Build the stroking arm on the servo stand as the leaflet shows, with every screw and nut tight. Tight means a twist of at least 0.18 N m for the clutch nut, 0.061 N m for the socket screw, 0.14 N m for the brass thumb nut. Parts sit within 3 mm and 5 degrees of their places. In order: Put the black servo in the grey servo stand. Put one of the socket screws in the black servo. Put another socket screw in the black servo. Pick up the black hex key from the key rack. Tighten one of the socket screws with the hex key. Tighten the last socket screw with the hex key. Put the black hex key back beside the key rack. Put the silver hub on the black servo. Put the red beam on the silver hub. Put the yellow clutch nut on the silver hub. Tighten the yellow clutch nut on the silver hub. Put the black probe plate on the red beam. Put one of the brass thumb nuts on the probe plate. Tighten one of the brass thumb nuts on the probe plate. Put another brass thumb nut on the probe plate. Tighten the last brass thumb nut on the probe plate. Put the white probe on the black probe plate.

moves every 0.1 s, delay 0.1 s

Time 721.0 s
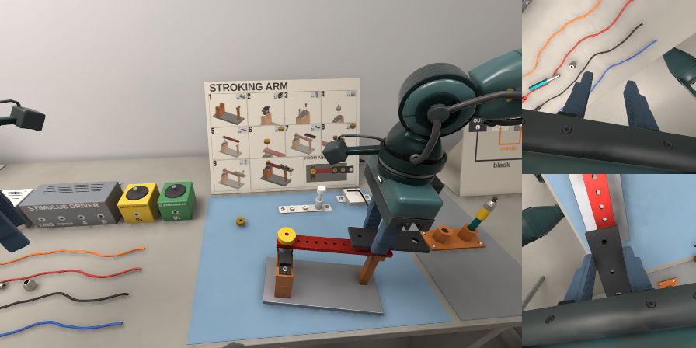C537 R545579311500600500510500599035e607498277 L416571305500600500566500425040e369537251 E494537

R501504503501501500500
R501504502
hold
R500501500
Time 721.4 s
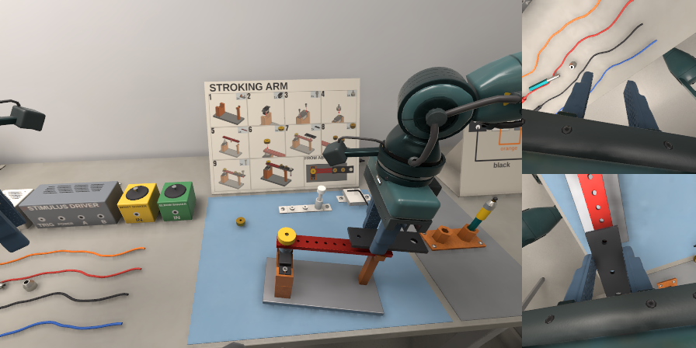C537 R546581312500600500511500599035e607498278 L416571305500600500566500425040e369537251 E494537

hold
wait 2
R500502500
R500504500
R500506500
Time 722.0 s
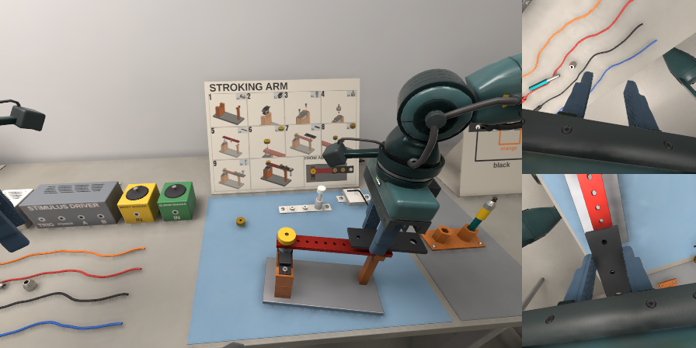C537 R546581312500600501511499599035e606498278 L416571305500600500566500425040e369537251 E494537

R500507500
R500508500
R500508499
hold
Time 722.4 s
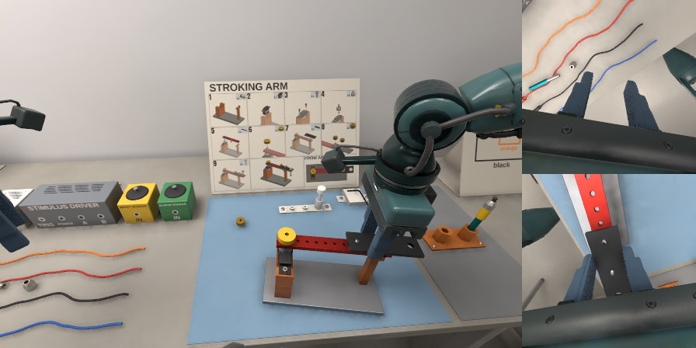C537 R546585312500600500511499599035e606499279 L416571305500600500566500425040e369537251 E494537

R500501500
hold
hold
R500501500500500501512
hold
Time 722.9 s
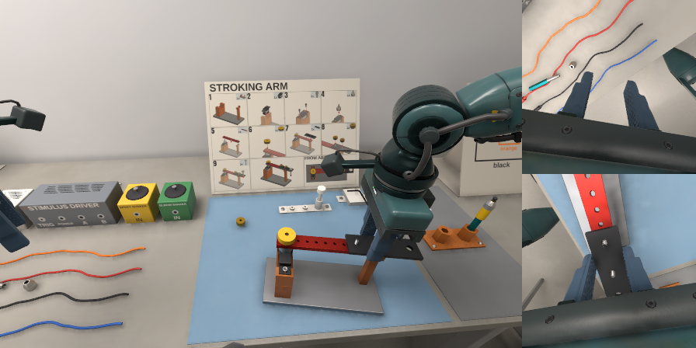C537 R546585312500600500511500599039e606499279 L416571305500600500566500425040e369537251 E494537

R500501500500500500500
hold
hold
hold
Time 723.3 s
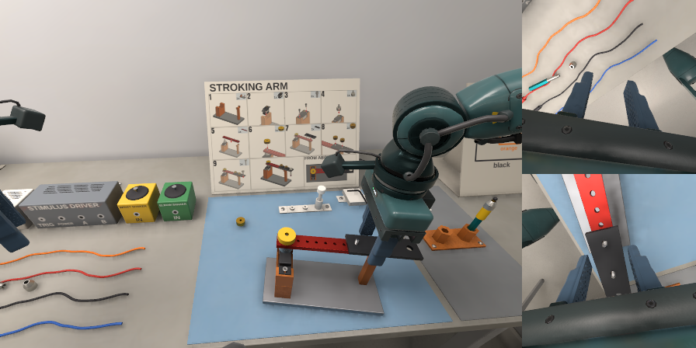C537 R546585312500600500511500599047e606499279 L416571305500600500566500425040e369537251 E494537

R505485506500499499496
R511472514500499498500e507500491
R519474525500498497500
R527486535499498496500
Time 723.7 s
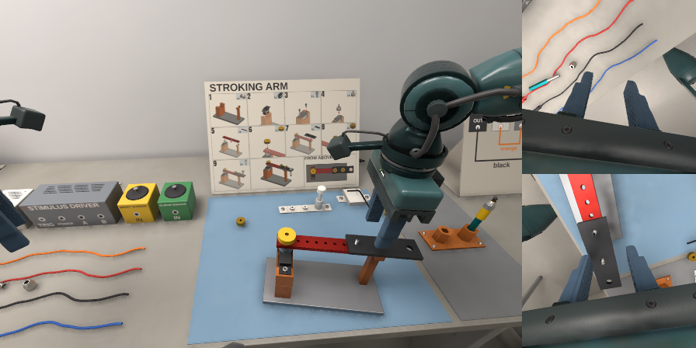C537 R550577317502600500509499600043e608500277 L416571305500600500566500425040e369537251 E494537

R532495540499498496500
R533500541500497496500
R532505541500497495500
R531510540500498495500
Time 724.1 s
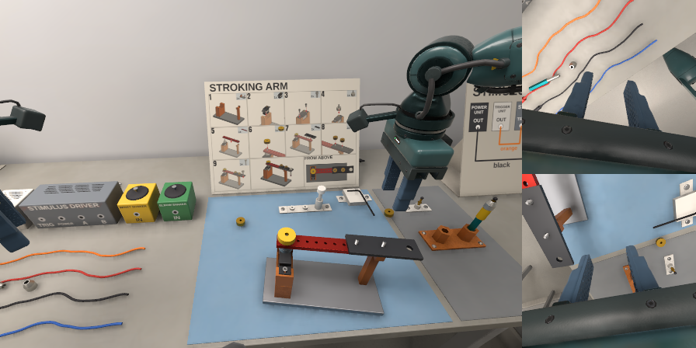C537 R564576334508600499506500600043e608502281 L416571305500600500566500425040e369537251 E494537

R531516539500498495500
R530522537501497495500
R526529533501497496500
R522536528501497496500
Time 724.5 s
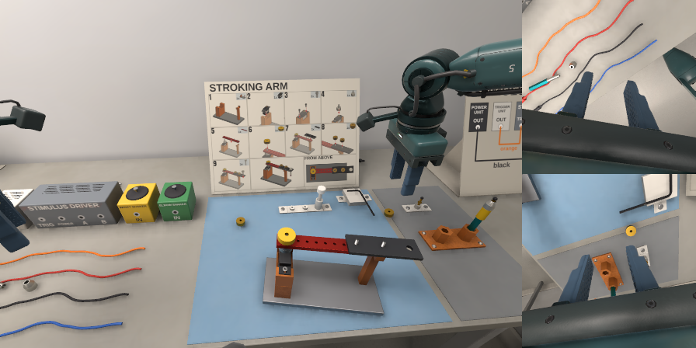C537 R576585349514599499502500600043e605507288 L416571305500600500566500425040e369537251 E494537

R518543521500497495500
R513546515500497495500e492521520
R507543508501498496500e494520516
R502536503501499497500
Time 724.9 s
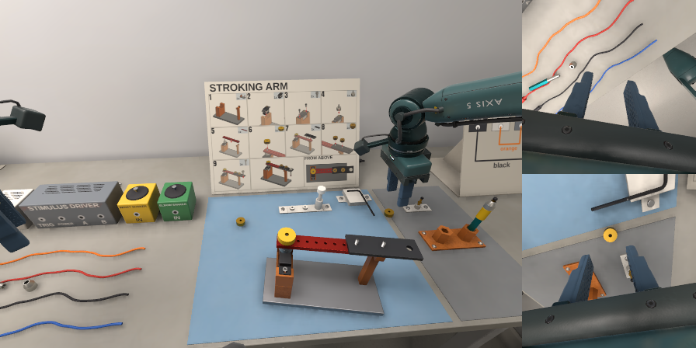C537 R582603356521598499499501600043e601516297 L416571305500600500566500425040e369537250 E494537

R500521501
hold
R500501500
hold
